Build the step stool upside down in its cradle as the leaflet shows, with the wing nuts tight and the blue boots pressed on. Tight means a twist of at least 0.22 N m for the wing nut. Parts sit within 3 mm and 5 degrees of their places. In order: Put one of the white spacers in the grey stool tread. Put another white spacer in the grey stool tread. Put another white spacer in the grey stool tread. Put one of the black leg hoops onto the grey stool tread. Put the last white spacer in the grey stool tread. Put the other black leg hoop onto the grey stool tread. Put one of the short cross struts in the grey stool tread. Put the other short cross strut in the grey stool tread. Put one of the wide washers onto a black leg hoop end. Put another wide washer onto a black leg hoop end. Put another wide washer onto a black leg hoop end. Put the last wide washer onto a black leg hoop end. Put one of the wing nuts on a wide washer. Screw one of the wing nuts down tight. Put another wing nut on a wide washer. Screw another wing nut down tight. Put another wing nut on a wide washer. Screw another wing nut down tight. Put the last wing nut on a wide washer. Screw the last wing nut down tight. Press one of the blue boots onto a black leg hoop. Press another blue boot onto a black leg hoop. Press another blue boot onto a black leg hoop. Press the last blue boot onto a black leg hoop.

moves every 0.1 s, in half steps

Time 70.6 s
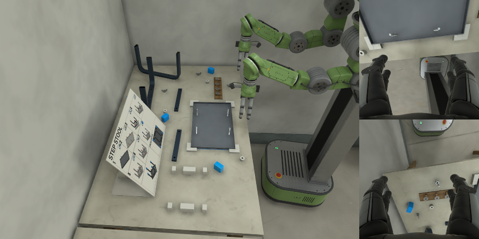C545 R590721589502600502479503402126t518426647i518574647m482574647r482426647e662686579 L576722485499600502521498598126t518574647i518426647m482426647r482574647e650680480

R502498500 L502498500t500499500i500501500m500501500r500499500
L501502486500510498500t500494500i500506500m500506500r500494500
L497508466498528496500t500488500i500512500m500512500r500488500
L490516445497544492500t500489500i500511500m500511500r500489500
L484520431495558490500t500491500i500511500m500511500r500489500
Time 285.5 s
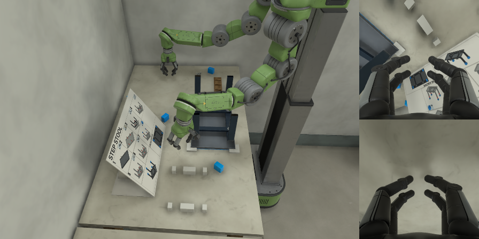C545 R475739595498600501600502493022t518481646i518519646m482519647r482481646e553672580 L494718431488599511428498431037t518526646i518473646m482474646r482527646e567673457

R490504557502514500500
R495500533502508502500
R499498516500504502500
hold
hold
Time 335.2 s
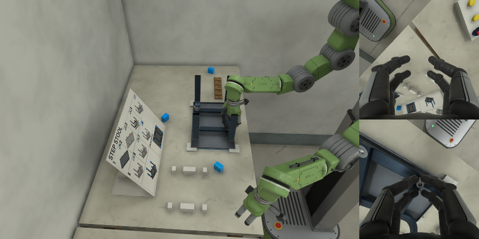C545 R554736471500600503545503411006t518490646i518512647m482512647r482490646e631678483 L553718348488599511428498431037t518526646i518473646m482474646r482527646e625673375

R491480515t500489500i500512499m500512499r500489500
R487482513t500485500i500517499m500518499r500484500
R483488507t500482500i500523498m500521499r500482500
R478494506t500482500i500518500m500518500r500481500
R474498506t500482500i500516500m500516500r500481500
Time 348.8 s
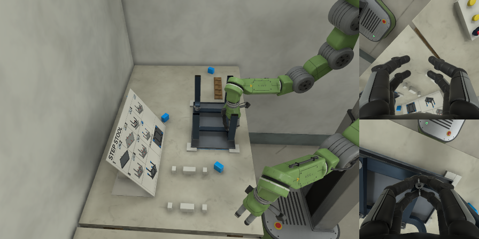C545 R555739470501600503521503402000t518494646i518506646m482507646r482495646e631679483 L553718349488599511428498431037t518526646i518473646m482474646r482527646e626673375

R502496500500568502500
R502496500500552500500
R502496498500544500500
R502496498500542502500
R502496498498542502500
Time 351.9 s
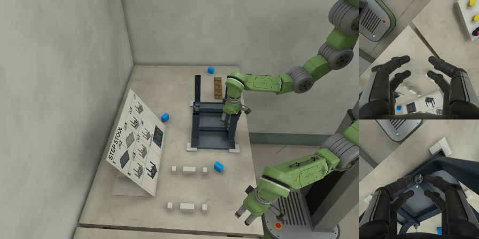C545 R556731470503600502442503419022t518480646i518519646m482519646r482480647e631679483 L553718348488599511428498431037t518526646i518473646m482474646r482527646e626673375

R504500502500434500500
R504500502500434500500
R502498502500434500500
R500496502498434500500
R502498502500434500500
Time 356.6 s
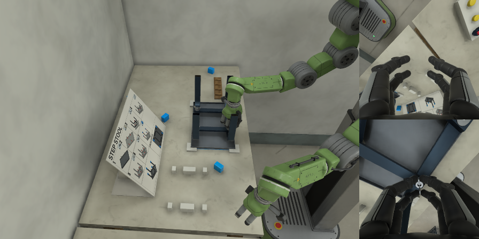C545 R555738467498600499588503547000t518492647i518508647m482510647r482494647e632673483 L553718348488599511428498431037t518526646i518473646m482474646r482527646e626673375

R502498502500540500500t500527482i500464475m500462473r500536473
R502498502500542502500t500526483m500463474r500535474
R502496502500542502500t500525484i500466476r500535475
R504496502500542500500
R504496502500542500500
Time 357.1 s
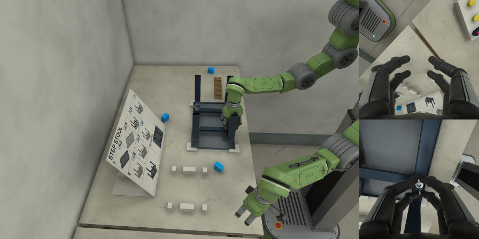C545 R554738468497600501600503508000t518494646i518506645m482508646r482495645e632675483 L553718348488599511428498431037t518526646i518473646m482474646r482527646e626673375

R504496502500542500500
R504496502500544500500
R504496502500544500500
R504496502500542500500
R504496504500542500500
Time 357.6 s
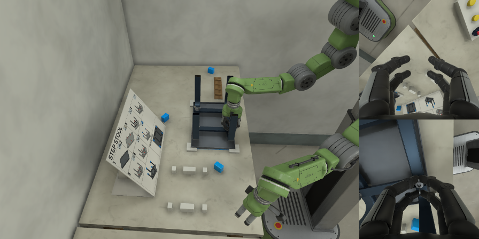C545 R554738468497600502595503469000t518494646i518506645m482508646r482495645e632676483 L553718348488599511428498431037t518526646i518473646m482474646r482527646e626673375

R504496504500542500500
R504498504500542500500
R504498504498544500500
R504496504498544500500
R504496502500542500500
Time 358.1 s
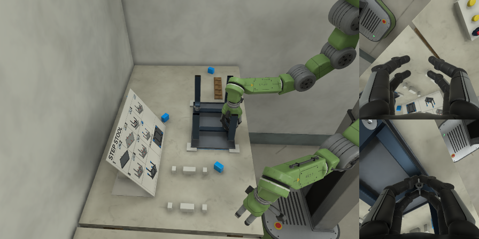C545 R554738469498600502576503435000t518494646i518506645m482508646r482495645e632677483 L553718348488599511428498431037t518526646i518473646m482474646r482527646e626673375

R504496502500542500500
R504496502500542500500
R504496502500542500500
R504496502500542500500
R504496502500544500500
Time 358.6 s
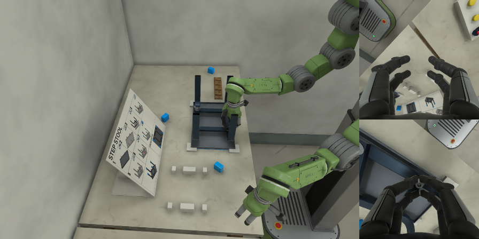C545 R554738470499600503546503411000t518494646i518506645m482508646r482495645e632678483 L553718348488599511428498431037t518526646i518473646m482474646r482527646e626673375

R504496502498544500500
R506496502498542500500
R506496500500542500500i500466477r500534476
R506496500500542500500
R506494500500540500500
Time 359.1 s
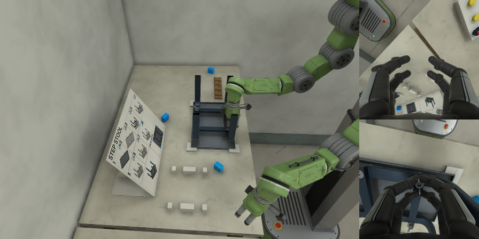C545 R555738470500600503508503400000t518494646i518506645m482508646r482495645e632679483 L553718349488599511428498431037t518526646i518473646m482474646r482527646e626673375

R506494500500532500500
R506494500500524500500
R506494500498512500500
hold
hold
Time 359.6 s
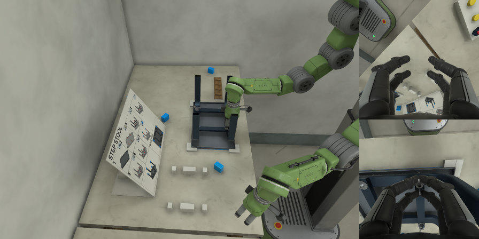C545 R555738470501600503490503401000t518494646i518506645m482508646r482495645e632680483 L553718348488599511428498431037t518526646i518473646m482474646r482527646e626673375

R504494500500500500500t500519489i500473484m500471482r500527484
R504492500t500507497i500490496m500489496r500510496
Rt500499500i500501500m500501500r500499500
Rt500499500
Rt500499499i500501499m500501499r500499499
Rt500499499i500502499m500502499r500499499
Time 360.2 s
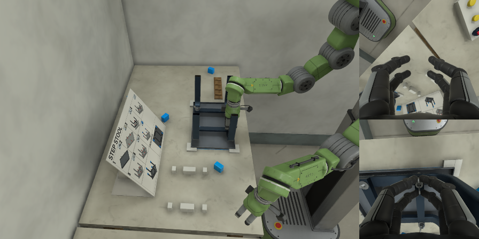C545 R556738470501600503490503401002t518490646i518508646m482510646r482492646e632679483 L553718348488599511428498431037t518526646i518473646m482474646r482527646e626673375

R502488500t500495500i500506500m500505500r500494500
R504478500t500489500i500510501m500509500r500488500
R504470498t500492500r500490500
R504470496r500494500e496482498
R504480498500494500500
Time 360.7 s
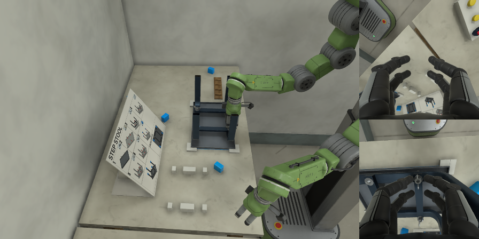C545 R556732469501600503490503401021t518481646i518518647m482519646r482482646e632677483 L553718348488599511428499431037t518526646i518473646m482474646r482527646e626673375

R504492502500490500500i500501500
R502498504500492500500t500500501i500501500
hold
hold
hold
R500512502
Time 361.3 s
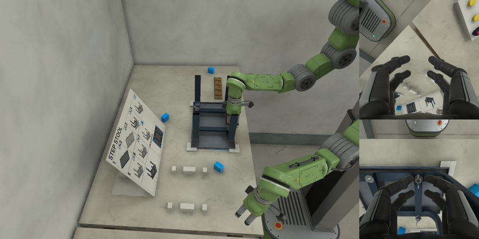C545 R556731470501600503495503400022t518481647i518519647m482519646r482481646e632677483 L553718348488599511428498431037t518526646i518473646m482474646r482527646e626673375

R498522502500502500500
R498526502
R500520502
R502514504
R502508504
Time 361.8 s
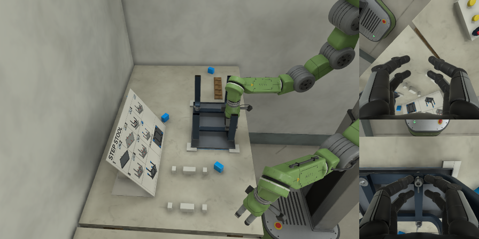C545 R555737470501600503494503400022t518481647i518519647m482519646r482481646e631678483 L553718348488599511428498431037t518526646i518473646m482474646r482527646e626673375

hold
hold
hold
R502500502t500506500i500495500m500496501r500504501
R502502502500502500500
Rt500506500i500495500m500495500r500504500
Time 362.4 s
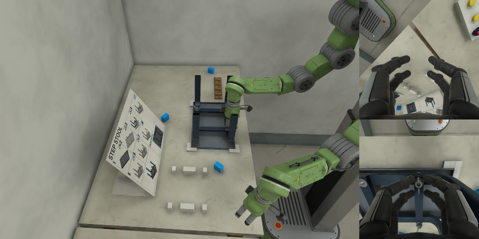C545 R555738470501600503493503400014t518486647i518516647m482517647r482484647e632678483 L553718348488599511428498431037t518526646i518473646m482474646r482527646e626673375

R502500500500502500500t500506500i500495500m500494500r500506500
Rt500506500i500495500m500494500r500506500
R502500502500502500500t500506500i500495500m500494500r500505500
R502500504498504500500t500501500i500495500m500494500r500506500
R502500504498508500500t500500499i500495500m500494500r500506500
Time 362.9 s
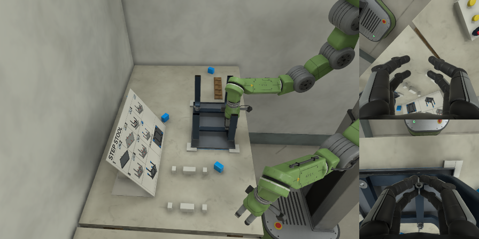C545 R555738470501600503492503400002t518491648i518510647m482510647r482490647e632678483 L553718348488599511428498431037t518526646i518473646m482474646r482527646e626673375

R502498502500516500500t500504498i500499499m500498499r500502499
R502498502500526500500t500514493i500486492m500484491r500514492
R502498502500536500500t501524488i500473483m500470481r500527483
R502496502500540500500t501529482i500464475m500462473r500536474
R502494502500542500500t500527483m500463474r500535475
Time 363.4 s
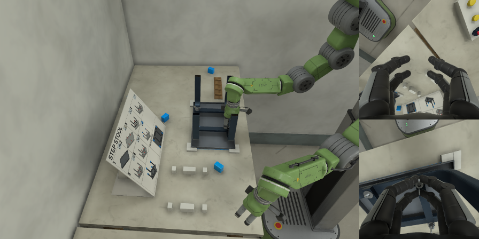C545 R556738470502600502467503406000t519494646i518507646m482507646r482494646e632679483 L553718348488599511428498431037t518526646i518473646m482474646r482527646e626673375

R502494502500542500500
R502494502500542502500
R502494502500542502500
R502494502500544500500
R502494502500544500500
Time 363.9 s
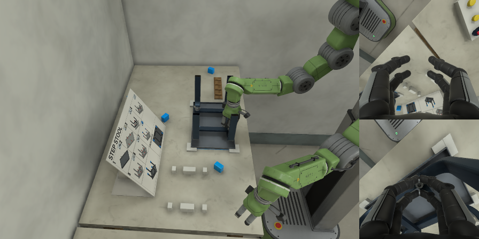C545 R556738470503600501433503426000t518494646i518507645m482507646r482494646e631680483 L553718348488599511428498431037t518526646i518473646m482474646r482527646e626673375

R502494502500542502500
R502494502500540502500
R502494500500532500500
R502496500500522500500
R502496500500512500500
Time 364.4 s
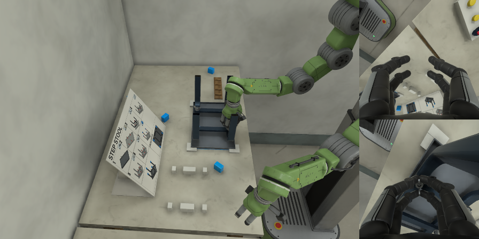C545 R557738470503600501413503451000t518494646i518507645m482507646r482494646e632681483 L553718348488599511428498431037t518526646i518473646m482474646r482527646e626673375

hold
hold
R502494500t500520489i500472483m500471482r500527483
Rt500507497i500490496m500489496r500510496
Rt500499500i500501500m500501500r500499500
R502494502t500499500
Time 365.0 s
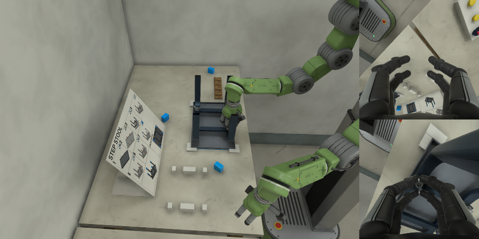C545 R557738470503600501412503452000t518492647i518508646m482508647r482492647e631681483 L553718348488599511428498431037t518526646i518473646m482474646r482527646e626673375

Rt500499499i500501499m500502499r500499499
R502496502t500499499i500502499m500502499r500499499
R502488500t500495500i500506500m500505500r500495500
R502478500t500489500i500511501m500510501r500489500
R504472500t500491500i500508501r500491500
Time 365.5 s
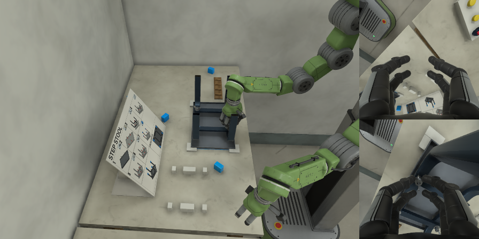C545 R557735470503600501412503452017t518483647i518516646m482515647r482484646e631680483 L553718348488599511428498431037t518526646i518473646m482474646r482527646e626673375

R504472498500496500500
R502482500500472500500m500502500
R502492502500448500500i500501500
R502498502500436500500
R502498502500434500500
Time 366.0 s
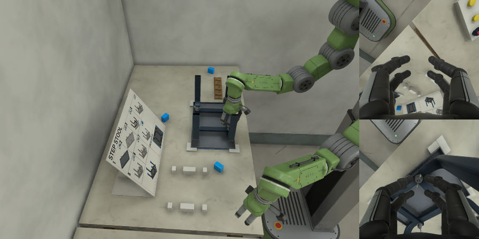C545 R556731470502600502436503423022t518481646i518519646m482519647r482481646e631679483 L553718348488599511428498431037t518526646i518473646m482474646r482527646e626673375

R502500502500434500500
R502498502500434500500
R504500502500434500500
R504498502500434500500
R502498502500434500500
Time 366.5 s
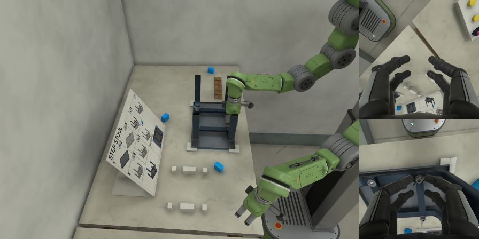C545 R556731470501600503491503400022t518481646i518519646m482519647r482481646e631677483 L553718348488599511428498431037t518526646i518473646m482474646r482527646e626673375

R500498502500434500500
R500498502500434500500
R502498500500434500500e498486500
R502498500500434500500
R504500502500434500500
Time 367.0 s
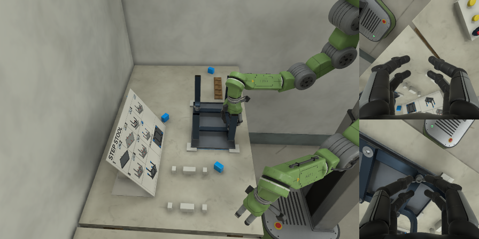C545 R555731470500600503550503414022t518481646i518519646m482519647r482481646e631674483 L553718348488599511428498431037t518526646i518473646m482474646r482527646e626673375

R504500502500434500500
R504500502500434500500
R502498502500434500500
R502498502500434500500
R502498502498434500500
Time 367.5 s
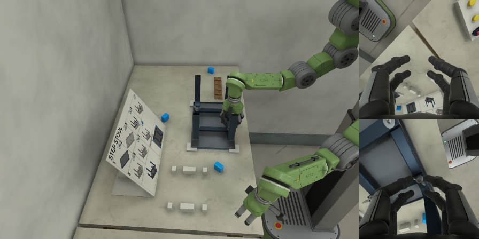C545 R555731469498600502591502458022t518481646i518519646m482519647r482481646e632673483 L553718348488599511428498431037t518526646i518473646m482474646r482527646e626673375

R502500502498434500500
R502498502500434500500
R502500502500434500500
R502500502500434502500
R502500502500434502500
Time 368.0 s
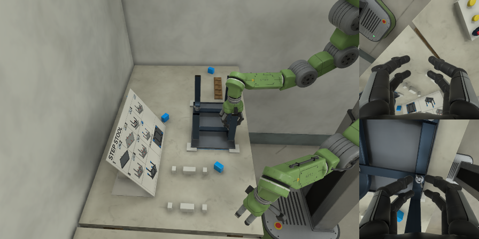C545 R555731468497600501599503512022t518481646i518519646m482519647r482481646e632671483 L553718348488599511428498431037t518526646i518473646m482474646r482527646e626673375

R502498502500434500500e498484500
R502496502500438500500
R504498502500462500500
R504500502500486500500
hold
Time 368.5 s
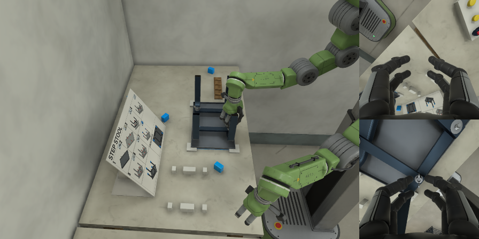C545 R555731468497600500586502551022t518481646i518519646m482519647r482481646e632669483 L553718348488599511428498431037t518526646i518473646m482474646r482527646e626673375

hold
R502510502500506500500
R502522500500508500500
R502524500500506500500
R502520500
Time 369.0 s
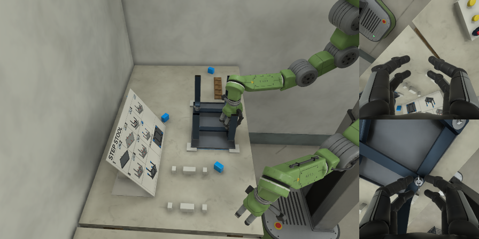C545 R555736468498600500588502548022t518481646i518519646m482519647r482481646e632670483 L553718348488599511428498431037t518526646i518473646m482474646r482527646e626673375

R500512500
R502508500
hold
hold
hold
R502500502t500505500i500495500m500494499r500504500
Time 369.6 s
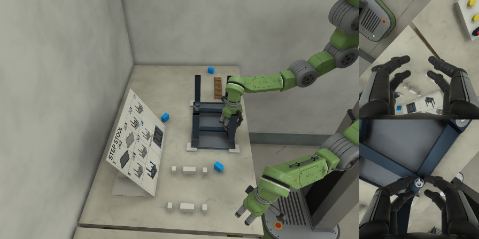C545 R555737468498600500588502548022t518481646i518519646m482519647r482481646e632671483 L553718348488599511428498431037t518526646i518473646m482474646r482527646e626673375

R502502502500502500500
Rt500505500i500495500m500495500
R502500502500502502500t500505500i500495500m500496500r500504500
Rt500504500i500495500m500496500r500504500
R502500502498502500500t500505500i500495500m500495500r500504500
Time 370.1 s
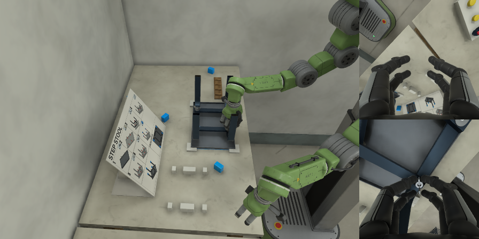C545 R555738468497600500589503546007t518489646i518512647m482512646r482486646e632671483 L553718348488599511428498431037t518526646i518473646m482474646r482527646e626673375

R502500502498504500500t500505500i500495500m500495500r500504500
R502500502500508500500t500505500i500495500m500495500r500504500
R502500500500516500500t501500500i500495500m500500499r500504500
R502500500500526500500t500499500i500500499m500501500r500504501
R502500502500536500500i500500499r500504500
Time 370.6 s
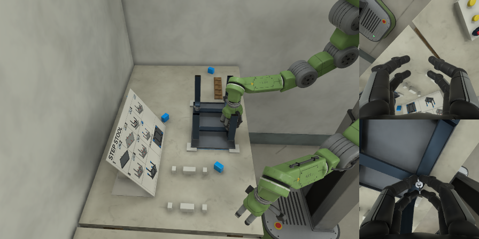C545 R555738468497600500595503532001t518490647i518508647m482510647r482492647e632672483 L553718348488599511428498431037t518526646i518473646m482474646r482527646e626673375

R502498502500540500500t500503499i500497499m500498499r500501499
R502498504500542500500t500513494i500482492m500483492r500514492
R502500504500542500500t500523488i500469482m500469482r500527483
R502498502500542500500t500528482i500463473m500462474r500534475
R500498502500542500500i500464474m500464475r500534476
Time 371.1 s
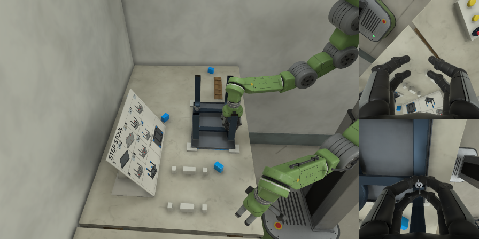C545 R555738468498600501600502494000t518492646i518505646m482507646r482495645e632673483 L553718348488599511428498431037t518526646i518473646m482474646r482527646e626673375

R500498502500544500500t500527483m500465476
R500498504500544500500r500533477
R502498504500542502500
R502498504500542502500
R502498504500542500500
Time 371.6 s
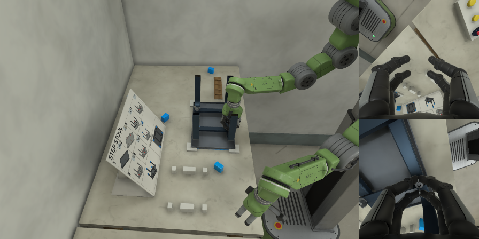C545 R554738469498600502590503456000t518493646i518505646m482508646r482495645e632674483 L553718348488599511428499431037t518526646i518473646m482474646r482527646e626673375

R502498504500542500500
R502498504500542500500
R502498504500542500500
R502496506500542500500
R502496506500542500500
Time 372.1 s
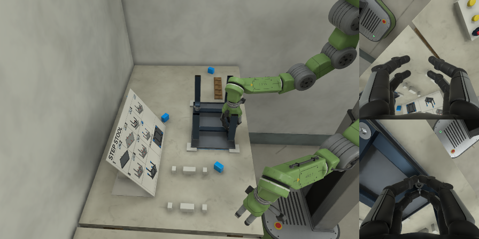C545 R555738469499600503566502425000t518493646i518505646m482508646r482495645e632676483 L553718348488599511428499431037t518526646i518473646m482474646r482527646e626673375

R502498506500542500500
R504498506500542502500
R504496506500542502500
R504496506500544500500
R504496506500542500500
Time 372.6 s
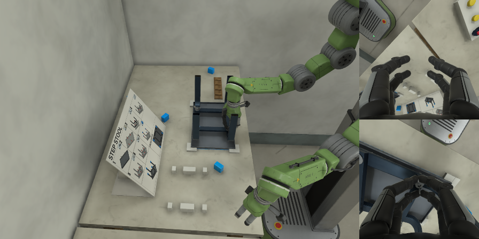C545 R555738470500600503532503405000t518493646i518505646m482508646r482495645e632677483 L553718348488599511428499431037t518526646i518473646m482474646r482527646e626673375

R504496504500542500500i500464473r500532478
R504496504500542500500
R504496504500542500500
R504496504500542500500
R504496504500542500500
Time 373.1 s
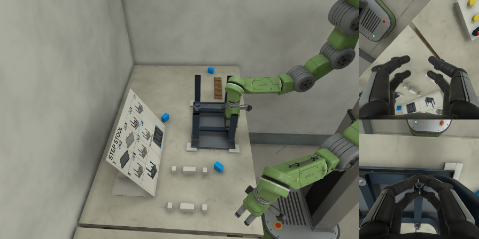C545 R555738470501600503494503400000t518493646i518505646m482508646r482495645e632678483 L553718348488599511428499431037t518526646i518473646m482474646r482527646e626673375

R506496504500534500500
R506498504500522500500
R506498504500512500500
hold
hold
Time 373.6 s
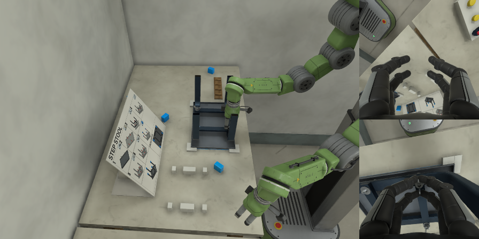C545 R556738470502600502479503402000t518493646i518505646m482508646r482495645e632679483 L553718348488599511428499431037t518526646i518473646m482474646r482527646e626673375

hold
R504500504500500500500
Rt501526484i499463473m499464475r499532479
R504500504500502500500
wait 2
R506500504500502500500
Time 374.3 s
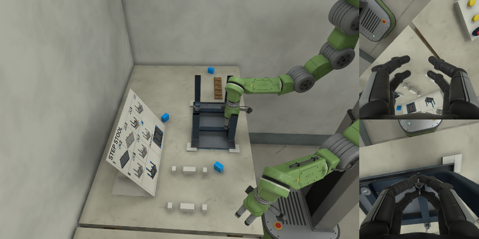C545 R556738470502600502478503403000t519493646i518505646m482508646r482495645e632679483 L553718348488599511428499431037t518526646i518473646m482474646r482527646e626673375

R506500504500506500500
R506500502500516500500
R506500502500528500500
R506500502500552500500
R506500502500572500500
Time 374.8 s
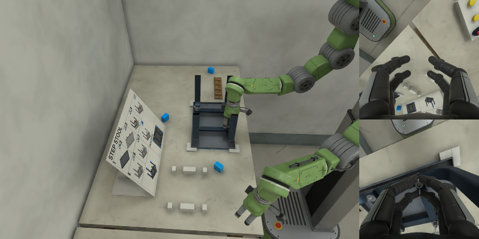C545 R556738470502600502456503410000t519493646i518505646m482508646r482495645e632679483 L553718348488599511428498431037t518526646i518473646m482474646r482527646e626673375

R506500502500582500500
R506502502500580500500
R504500504500552500500
R504500504500522500500i499463472m499465475r499531479
R504500502500506500500
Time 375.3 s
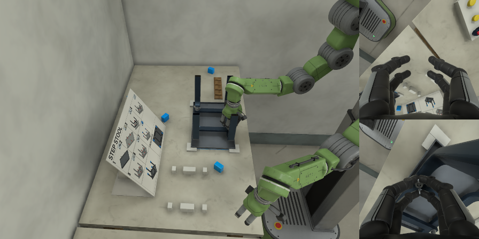C545 R557738470502600501416502446000t519493646i518505646m482508646r482495645e632681483 L553718348488599511428498431037t518526646i518473646m482474646r482527646e626673375

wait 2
Rt500521488i499470481m499472483r499524486
R506498502t500507497i500489495m500490496r500509496
Rt500499500i500501500m500501500r500499500
Rt500499500r500499500
R504500502t500498500i500501500m500501500r500498500
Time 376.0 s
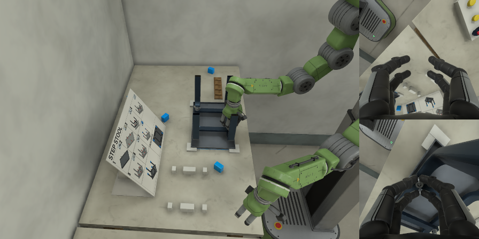C545 R557738470502600501415503447001t519491646i518508647m482510647r482493646e632681483 L553718348488599511428498431037t518526646i518473646m482474646r482527646e626673375

R504498502t500498499i500501499m500501499
R502490500t500494500i500506499m500504499r500494500
R502478500t500492500i500512499m500510499r500490500
R502468500i500511500m500509500r500490500
R504466500500496500500t500496500i500506501m500505501r500493501
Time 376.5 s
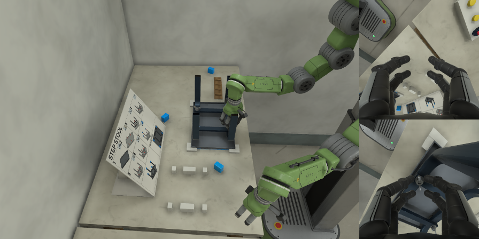C545 R557733470502600501416502446020t519482646i518519646m482519646r482484646e632680483 L553718348488599511428498431037t518526646i518473646m482474646r482527646e626673375

R502476500500472498500m500501501
R500490500500446498500e494482498
R500498502500434500500
R502500502500432500500
R502500502500432500500
